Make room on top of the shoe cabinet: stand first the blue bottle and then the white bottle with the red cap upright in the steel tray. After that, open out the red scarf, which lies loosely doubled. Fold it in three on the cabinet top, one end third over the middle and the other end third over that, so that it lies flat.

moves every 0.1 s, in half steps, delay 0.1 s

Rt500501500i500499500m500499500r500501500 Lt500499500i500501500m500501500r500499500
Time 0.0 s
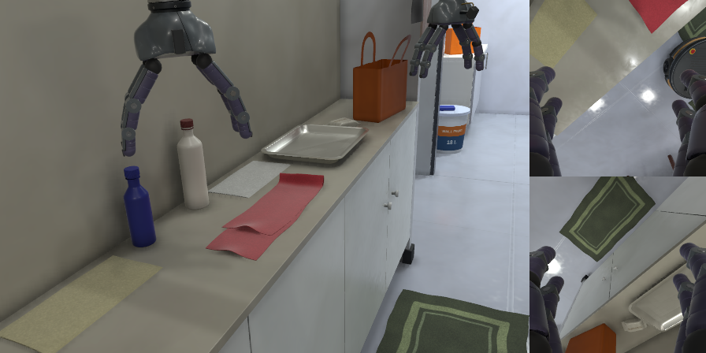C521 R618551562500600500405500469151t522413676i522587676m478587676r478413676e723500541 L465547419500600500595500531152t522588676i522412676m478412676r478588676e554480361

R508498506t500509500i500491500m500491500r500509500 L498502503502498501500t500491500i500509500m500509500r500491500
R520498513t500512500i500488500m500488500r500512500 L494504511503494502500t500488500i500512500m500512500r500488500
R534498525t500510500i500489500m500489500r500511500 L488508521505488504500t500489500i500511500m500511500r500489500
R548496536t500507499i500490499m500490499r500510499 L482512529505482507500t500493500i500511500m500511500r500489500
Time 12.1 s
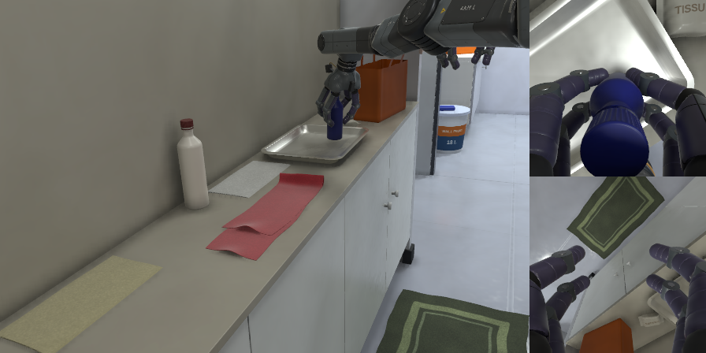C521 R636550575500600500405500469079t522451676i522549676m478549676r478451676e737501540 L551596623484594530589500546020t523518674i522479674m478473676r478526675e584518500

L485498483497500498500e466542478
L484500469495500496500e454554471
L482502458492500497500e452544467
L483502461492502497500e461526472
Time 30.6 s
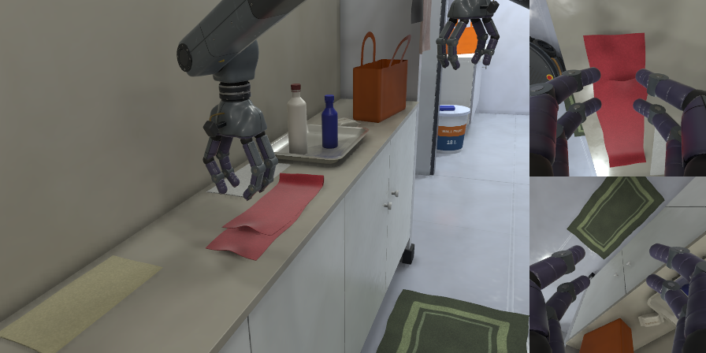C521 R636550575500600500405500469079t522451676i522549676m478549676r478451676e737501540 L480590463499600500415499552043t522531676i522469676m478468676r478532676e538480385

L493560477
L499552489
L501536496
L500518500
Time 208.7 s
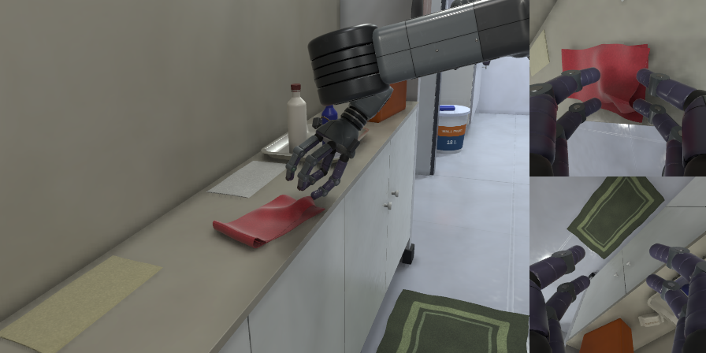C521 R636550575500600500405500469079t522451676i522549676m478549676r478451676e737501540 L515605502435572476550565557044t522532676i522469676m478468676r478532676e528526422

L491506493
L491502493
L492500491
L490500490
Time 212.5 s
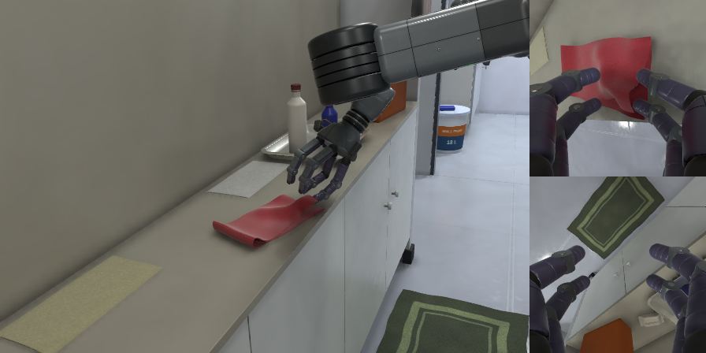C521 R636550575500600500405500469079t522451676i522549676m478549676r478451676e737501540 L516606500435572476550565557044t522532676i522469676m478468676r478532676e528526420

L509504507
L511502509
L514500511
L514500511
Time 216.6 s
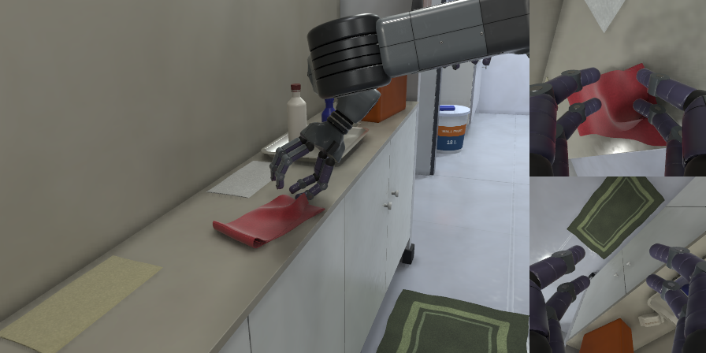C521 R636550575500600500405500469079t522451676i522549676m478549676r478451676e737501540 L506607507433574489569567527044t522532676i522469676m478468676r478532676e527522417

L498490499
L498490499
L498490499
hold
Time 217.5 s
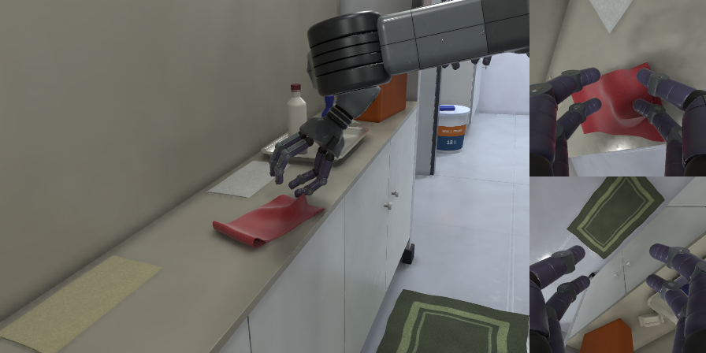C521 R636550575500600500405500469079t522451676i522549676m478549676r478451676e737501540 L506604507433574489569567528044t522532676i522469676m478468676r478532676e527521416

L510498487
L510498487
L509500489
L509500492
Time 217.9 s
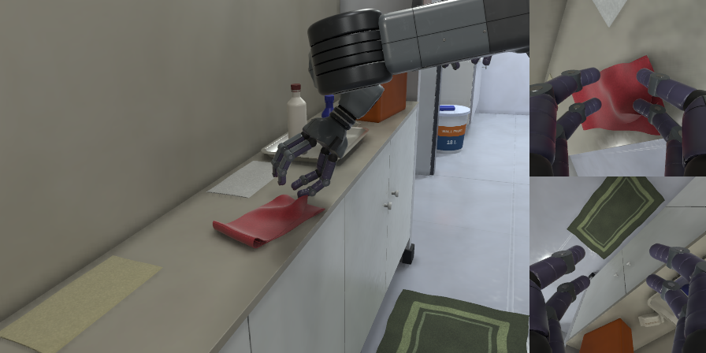C521 R636550575500600500405500469079t522451676i522549676m478549676r478451676e737501540 L508604504433574489569567528044t522532676i522469676m478468676r478532676e527521414

L513500503
L519498515
L521500522
L520504523
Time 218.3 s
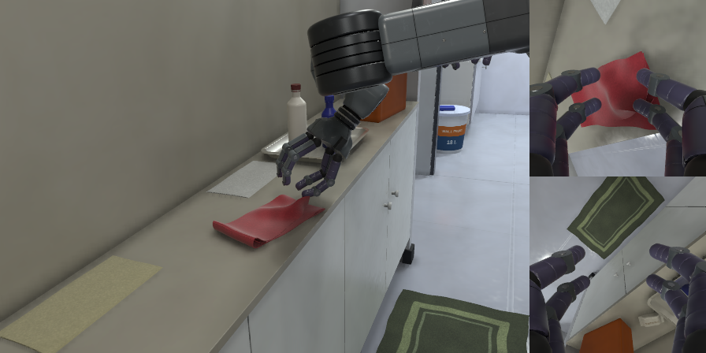C521 R636550575500600500405500469079t522451676i522549676m478549676r478451676e737501540 L511604505433574489569567528044t522532676i522469676m478468676r478532676e527521415

L512508520
L505512517
L501516511
L500514510
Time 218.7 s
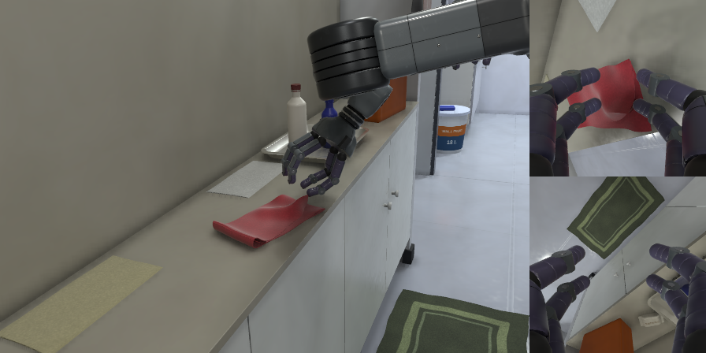C521 R636550575500600500405500469079t522451676i522549676m478549676r478451676e737501540 L513605509433574489569567528044t522532676i522469676m478468676r478532676e528524420

L498508506
hold
hold
hold
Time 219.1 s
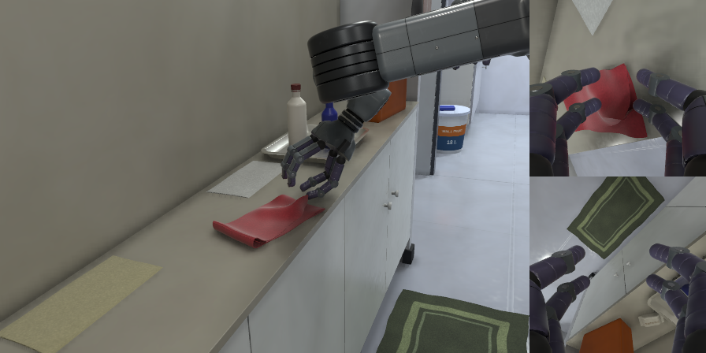C521 R636550575500600500405500469079t522451676i522549676m478549676r478451676e737501540 L513608511433574489569567528044t522532676i522469676m478468676r478532676e528525421

L498500499
L494502498
L491504498
L491504498
L492502497
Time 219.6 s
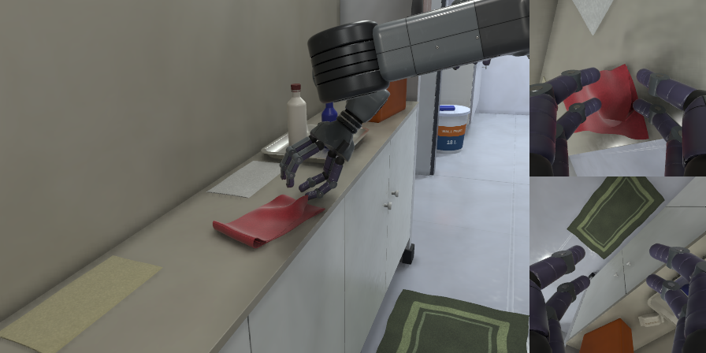C521 R636550575500600500405500469079t522451676i522549676m478549676r478451676e737501540 L512608510433574489569567527044t522532676i522469676m478468676r478532676e528525421

L492502494
L494500495
L492500497
L492500497
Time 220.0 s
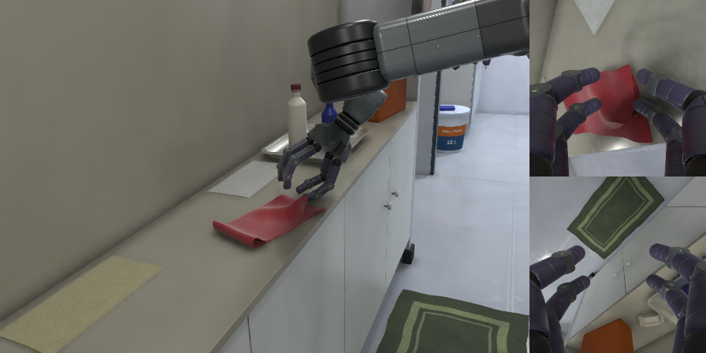C521 R636550575500600500405500469079t522451676i522549676m478549676r478451676e737501540 L510609510433574489569567527044t522532676i522469676m478468676r478532676e528525420

L494500495
L495498496
L494498498
L492500497
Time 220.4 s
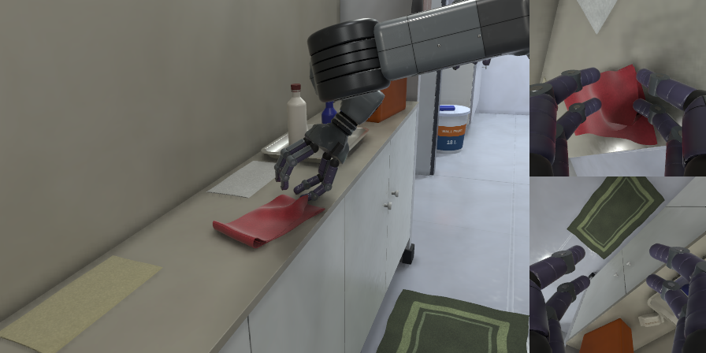C521 R636550575500600500405500469079t522451676i522549676m478549676r478451676e737501540 L509609509433574489569567528044t522532676i522469676m478468676r478532676e528524419

L492500497
hold
hold
L501500498
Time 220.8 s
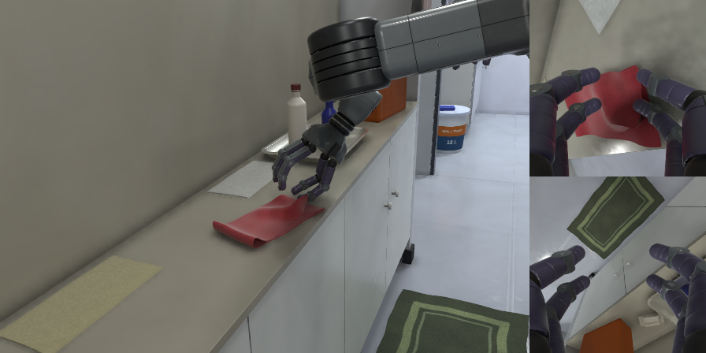C521 R636550575500600500405500469079t522451676i522549676m478549676r478451676e737501540 L507609508433574489569567528044t522532676i522469676m478468676r478532676e527524418

hold
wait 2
L506494502
L511488506t500496500i500504500m500504500r500496500
L514482508t500495500i500505500m500505500r500495500
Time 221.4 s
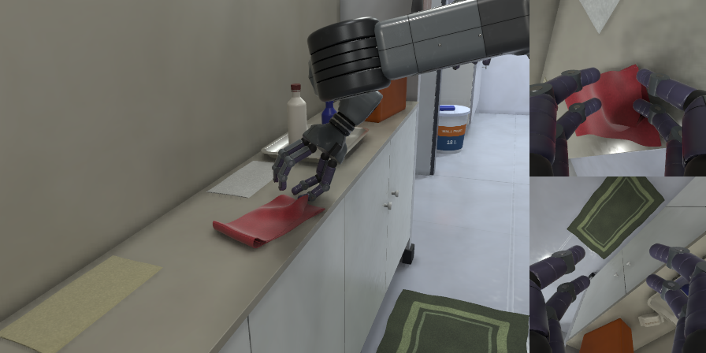C521 R636550575500600500405500469079t522451676i522549676m478549676r478451676e737501540 L508608508433574489569567528044t522532676i522469676m478468676r478532676e527524418

L515478507t500495500m500505500r500495500
L513468506t500495500i500505500m500505500r500495500
L512462504500502500500t500497499i500504499m500504499r500496499
L510468500498506496500t500493498i500510497m500510497r500490497
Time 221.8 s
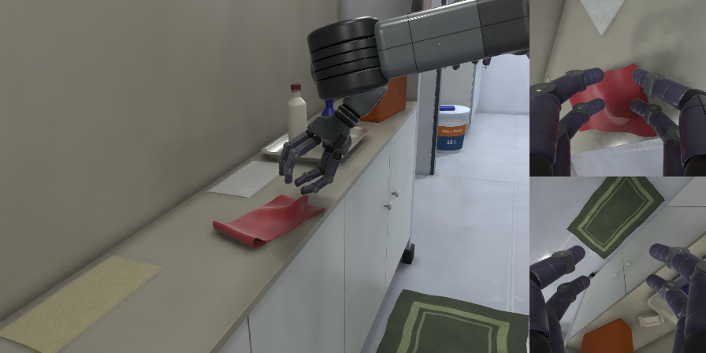C521 R636550575500600500405500469079t522451676i522549676m478549676r478451676e737501540 L511603510433574489569567528033t522526676i522474676m478474676r478526676e527523419

L511478496495510493500t500498499i500503499m500503499r500497499
L508488496495516491500t500495499i500507498m500508498r500492498
L504494495494524485500t500503501i500496502m500496502r500504502
L502496494494528482500
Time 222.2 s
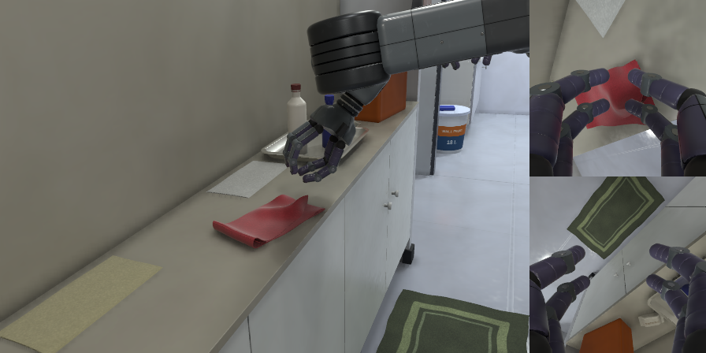C521 R636550575500600500405500469079t522451676i522549676m478549676r478451676e737501540 L513598510436576493574564520021t522521674i522481674m478481674r478519674e527521416

L504498495492528481500
L502498494491528483500t500501501
L502498494491530483500
L505498494492530481500
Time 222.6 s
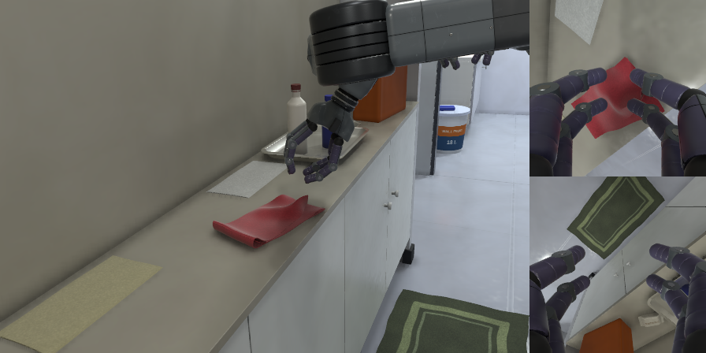C521 R636550575500600500405500469079t522451676i522549676m478549676r478451676e737501540 L514598509446584500584554499028t522524676i522477676m478477676r478523676e527516408

L505500494492528481500
L502500494492528481500
L502502494492528481500
L503502492492530481500
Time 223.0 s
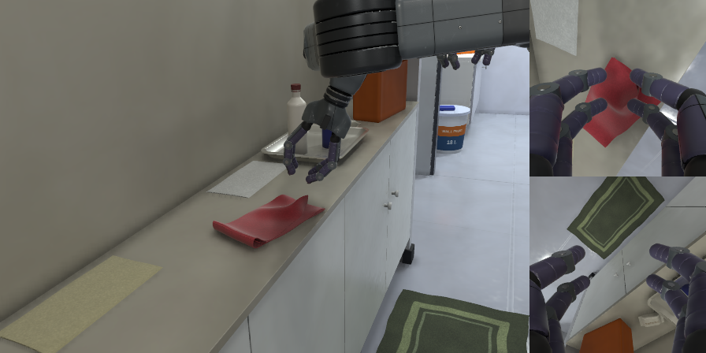C521 R636550575500600500405500469079t522451676i522549676m478549676r478451676e737501540 L515598508459591505588541476028t522524676i522477676m478477676r478523676e528513402

L503502492492530481500
L505502494492528481500
L505502494492528481500
L505502494491530480500
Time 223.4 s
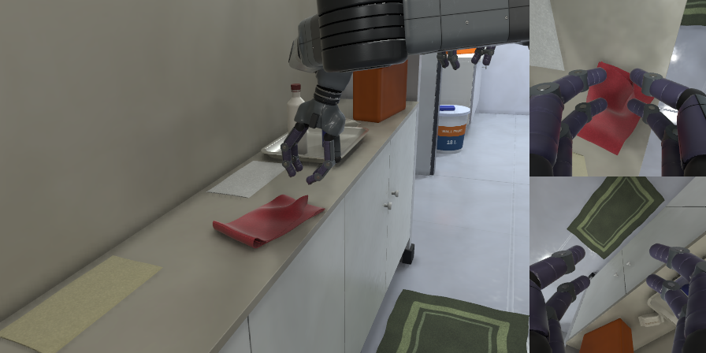C521 R636550575500600500405500469079t522451676i522549676m478549676r478451676e737501540 L517599506473596507585527455028t522524676i522477676m478477676r478523676e528511399

L502502494491530483500
L504502495491528483500
L504502495491526483500
L504500495494522485500
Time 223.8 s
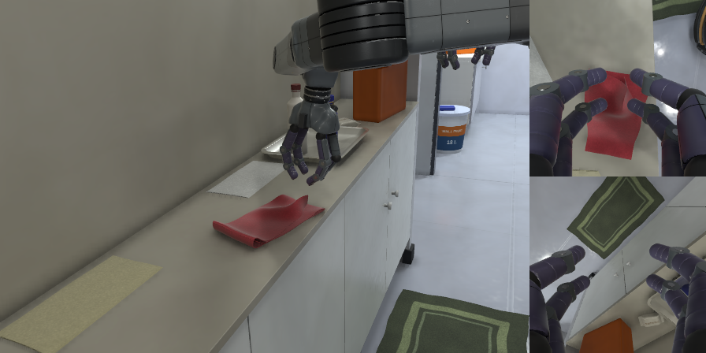C521 R636550575500600500405500469079t522451676i522549676m478549676r478451676e737501540 L518599505486599505577514437028t522524676i522477676m478477676r478523676e528511399

L502500497494518488500
L502500497496514492500
L501502498498510493500
hold
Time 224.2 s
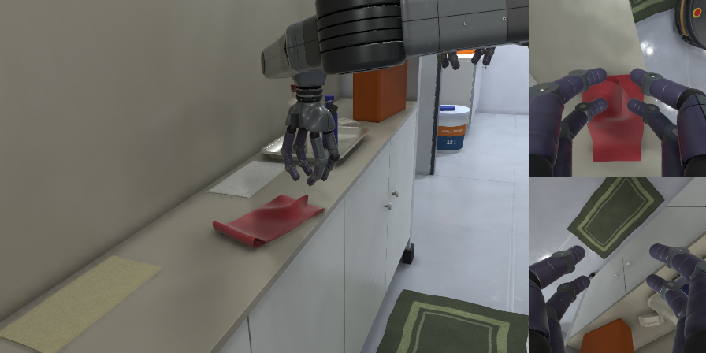C521 R636550575500600500405500469079t522451676i522549676m478549676r478451676e737501540 L519599504498600501565502424028t522524676i522477676m478477676r478523676e528512400

hold
hold
L501510498
L504522495
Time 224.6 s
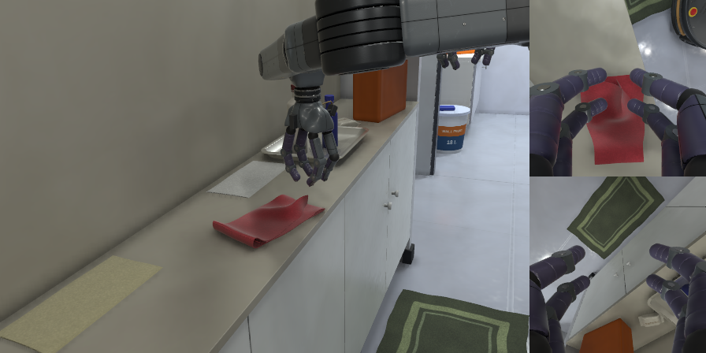C521 R636550575500600500405500469079t522451676i522549676m478549676r478451676e737501540 L519600504500600500564500423028t522524676i522477676m478477676r478523676e528512400

L504532495
L504532495
L501528498
L501522498
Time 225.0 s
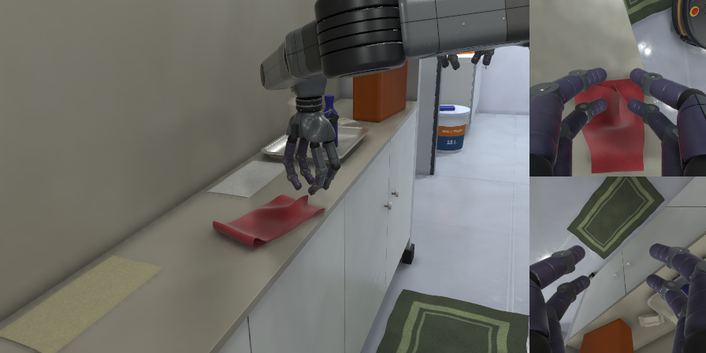C521 R636550575500600500405500469079t522451676i522549676m478549676r478451676e737501540 L520606503500600500564500423028t522524676i522477676m478477676r478523676e528513401

L501518498
L500514500
L500508500
hold
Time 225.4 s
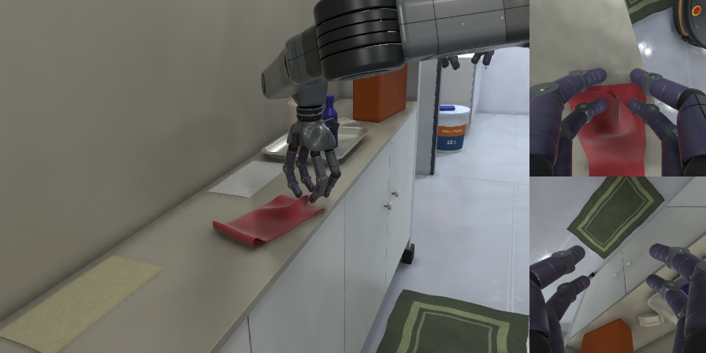C521 R636550575500600500405500469079t522451676i522549676m478549676r478451676e737501540 L520610503500600500564500423028t522524676i522477676m478477676r478523676e528514401

hold
Lt500495500i500504500m500504500r500496500
Li500505500m500505500r500495500
Lt500494500i500505500m500505500r500495500
Lt500494500i500505500m500505500r500495500
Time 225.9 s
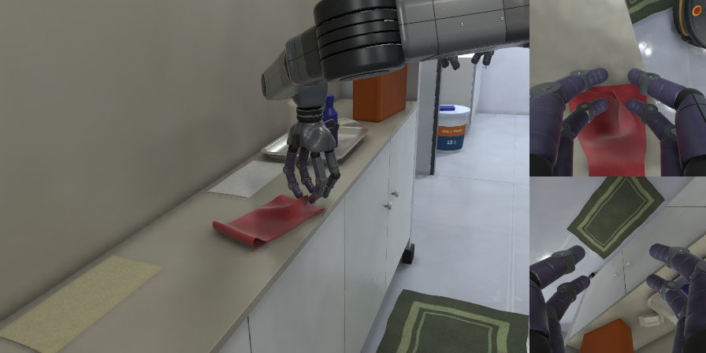C521 R636550575500600500405500469079t522451676i522549676m478549676r478451676e737501540 L520610503500600500564500423023t522521676i522478676m478478676r478522676e528514401

Lt500495500i500505500m500505500r500495500
Lt500494500i500505500m500505500r500495500
Lt500495500i500505500m500505500r500495500
Lt500495500i500505500m500506500r500495500
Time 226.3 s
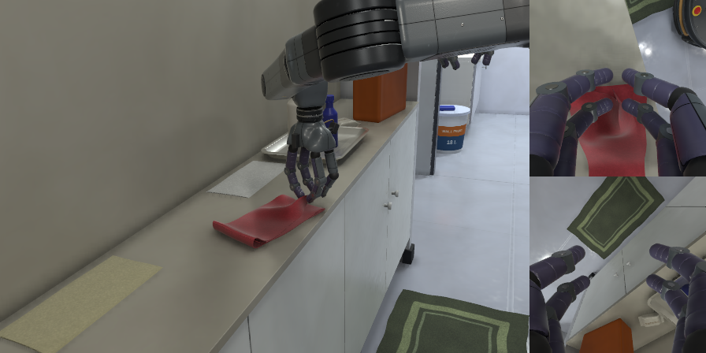C521 R636550575500600500405500469079t522451676i522549676m478549676r478451676e737501540 L520610503500600500564500423009t522513676i522485676m478485676r478515676e528514401

Lt500495500i500505500m500506500r500495500
Lt500495500i500505500m500506500r500494500
Lt500494500i500505500m500506500r500494500
Li500506499m500508499r500493499
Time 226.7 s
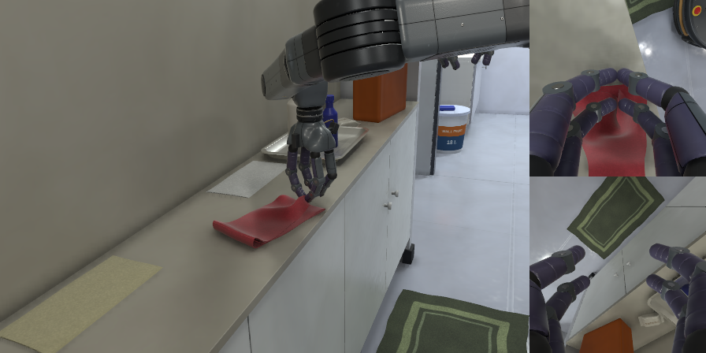C521 R636550575500600500405500469079t522451676i522549676m478549676r478451676e737501540 L520610503500600500564500423000t522507677i522490676m478490677r478510677e528514401

Li500508499m500505498r500492498
Lt500495498i500506498m500507497r500493497
Lt500490496i500512495m500514494r500486494
Lt500485493i500519490m500522490r500480490
Lt500482491i500524488m500527487r500475487
Li500524488
Lm500526487
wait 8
Lr500475487
hold
hold
L503494500
L503488500
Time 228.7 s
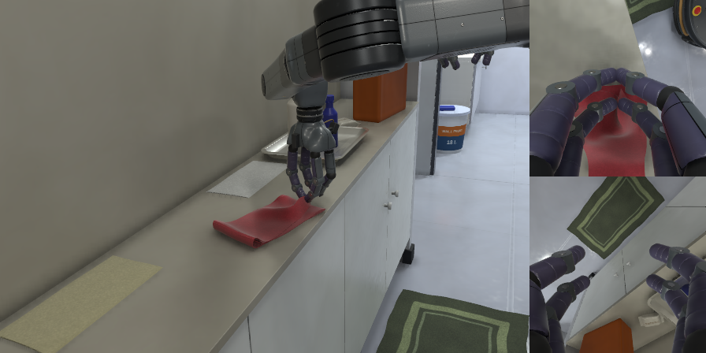C521 R636550575500600500405500469079t522451676i522549676m478549676r478451676e737501540 L520610503500600500564501423000t522504677i522491677m478491678r478509678e528514401

L503484500
L503482500
L503482500
L502484497
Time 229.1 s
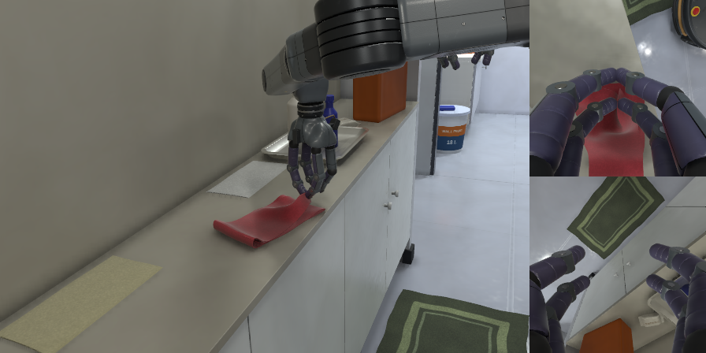C521 R636550575500600500405500469079t522451676i522549676m478549676r478451676e737501540 L521607503500600501564501423000t522504677i522491677m478491678r478509678e528513401

L504486495
L507488495
L508488493
L509488492
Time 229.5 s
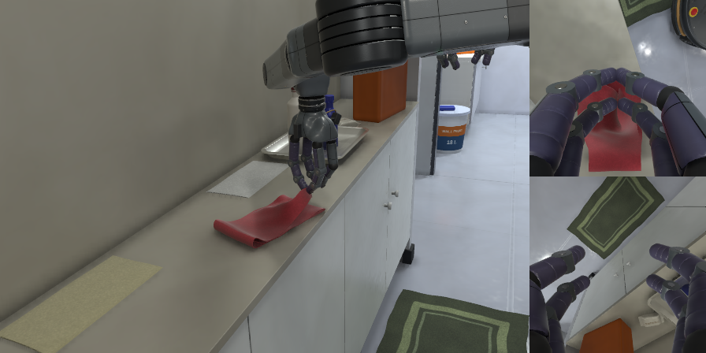C521 R636550575500600500405500469079t522451676i522549676m478549676r478451676e737501540 L521604502500600501564501423000t522504677i522491677m478491678r478509678e528512399

L508488493
L508490493
hold
hold
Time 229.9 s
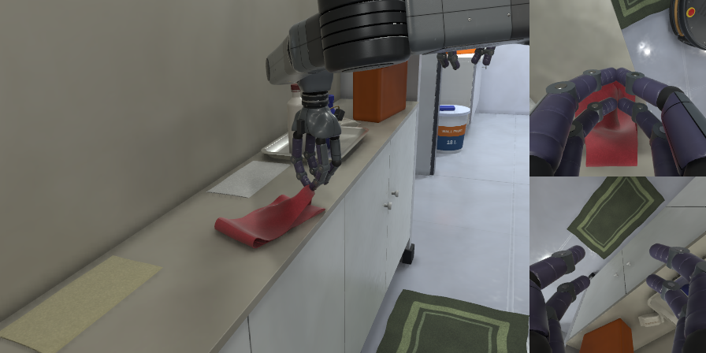C521 R636550575500600500405500469079t522451676i522549676m478549676r478451676e737501540 L523602501500600501564501423000t522504677i522491677m478491678r478509678e529511397

hold
hold
hold
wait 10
L498488503
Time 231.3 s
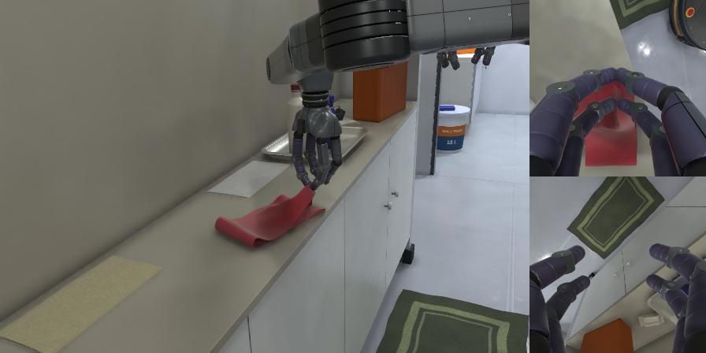C521 R636550575500600500405500469079t522451676i522549676m478549676r478451676e737501540 L523602501500600500564500423000t522504677i522491677m478491678r478509678e529511397

L495476506
L492472507
L490476510
L486482514
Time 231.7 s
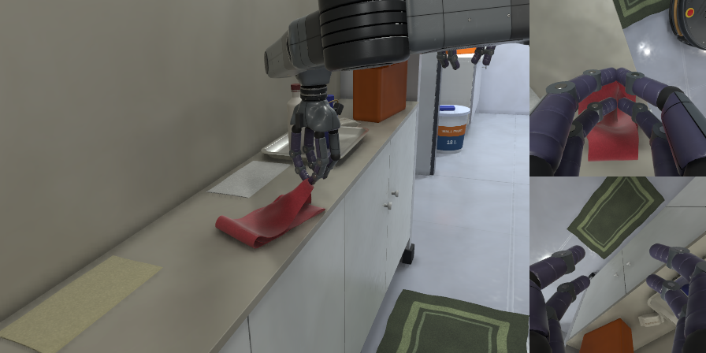C521 R636550575500600500405500469079t522451676i522549676m478549676r478451676e737501540 L522598502500600501564501423000t522504677i522491677m478491678r478509678e529511397

L481488518
L477492520
L478494518
L480498515
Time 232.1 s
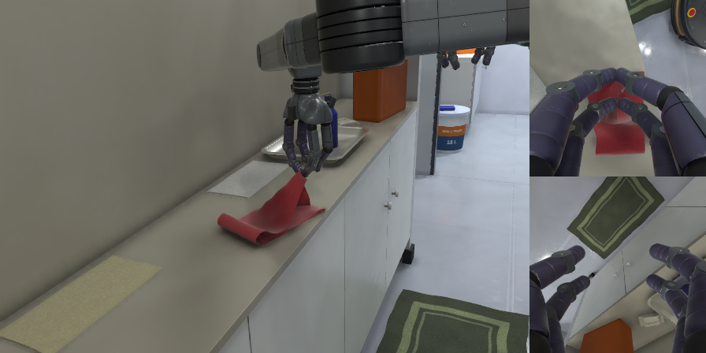C521 R636550575500600500405500469079t522451676i522549676m478549676r478451676e737501540 L518595505500600501564500423000t522504677i522491677m478491678r478509678e528512401

L482502514
L491508511
L498512506
L499510502
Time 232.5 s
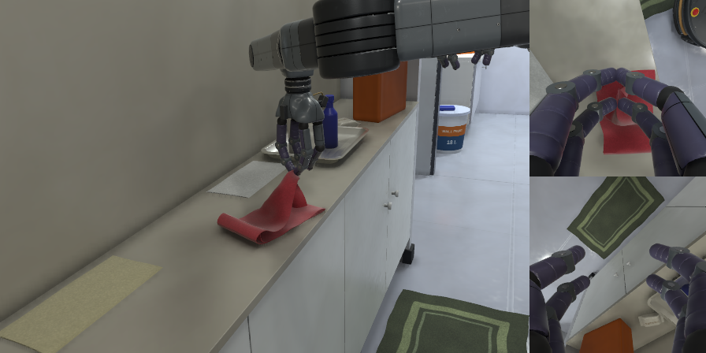C521 R636550575500600500405500469079t522451676i522549676m478549676r478451676e737501540 L514595508500600500564500423000t522504677i522491677m478491678r478509678e527514404

hold
L501500498
hold
hold
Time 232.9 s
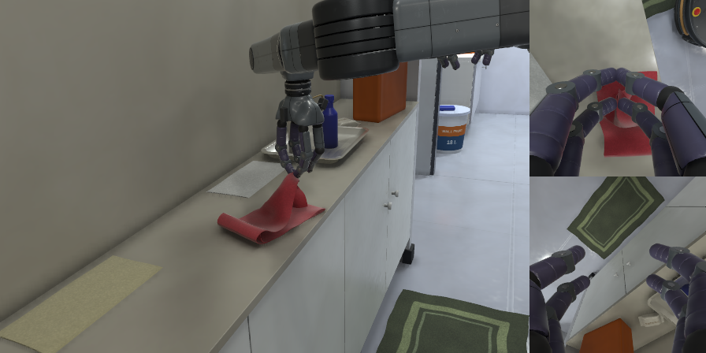C521 R636550575500600500405500469079t522451676i522549676m478549676r478451676e737501540 L514597509500600500564500423000t522504677i522491677m478491678r478509678e527514404

hold
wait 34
L501498498503500502500
L502494497507498508500
L505490494511496512500
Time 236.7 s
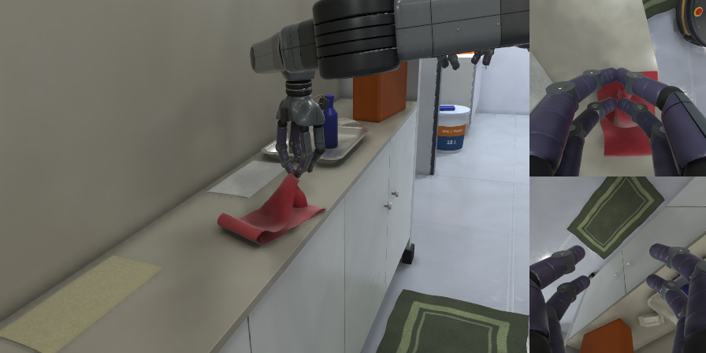C521 R636550575500600500405500469079t522451676i522549676m478549676r478451676e737501540 L514596508498600502564503423000t522504677i522491677m478491678r478509678e527514404

L508488493516496512500
L507488491519496518500
L509488489522496520500
L509490489524496521500e516472444
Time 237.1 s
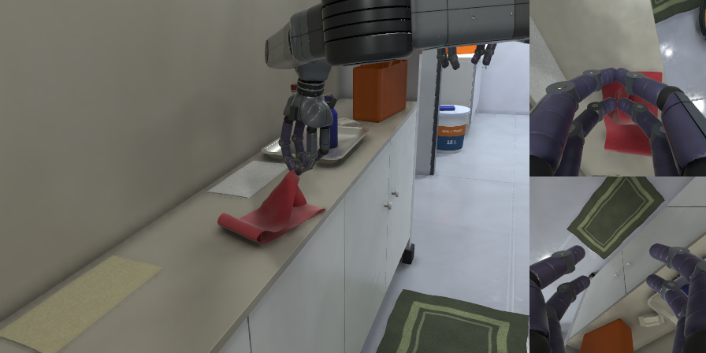C521 R636550575500600500405500469079t522451676i522549676m478549676r478451676e737501540 L515594507486598514565520427000t522504677i522491677m478491678r478509678e529509396

L510492490525498523500e518480448
L511496493525500523500e519478454
L512500492525500523500
L512504492525500523500
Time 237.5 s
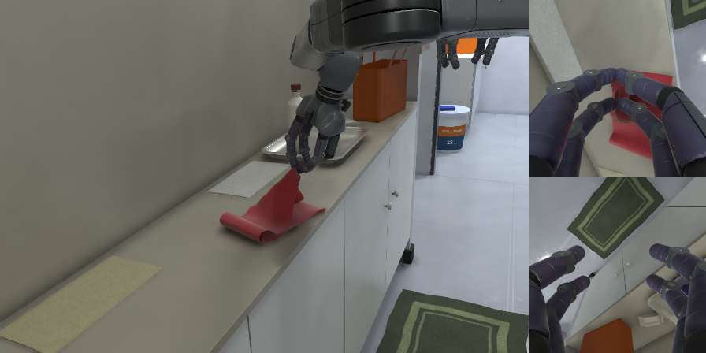C521 R636550575500600500405500469079t522451676i522549676m478549676r478451676e737501540 L517593506471591530562541433000t522504677i522491677m478491678r478509678e533503384

L511502493525500523500
L511502493524500521500
L512504492524500521500
L511504493521500519500
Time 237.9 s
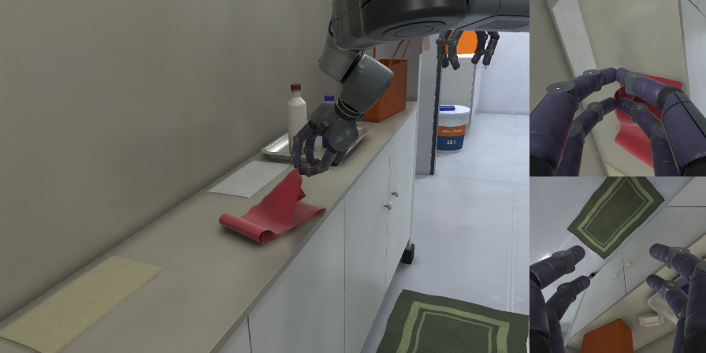C521 R636550575500600500405500469079t522451676i522549676m478549676r478451676e737501540 L518593505455576548551565445000t522504677i522491677m478491678r478509678e536499378

L508504496516500515500
L505502497511500512500
L504500498507500508500
hold
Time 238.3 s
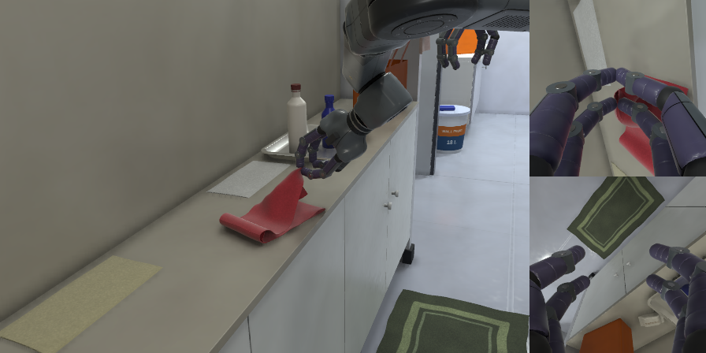C521 R636550575500600500405500469079t522451676i522549676m478549676r478451676e737501540 L520593504448565556544576452000t522504677i522491677m478491678r478509678e538498376

L500500500
hold
hold
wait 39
L500498500504500498500
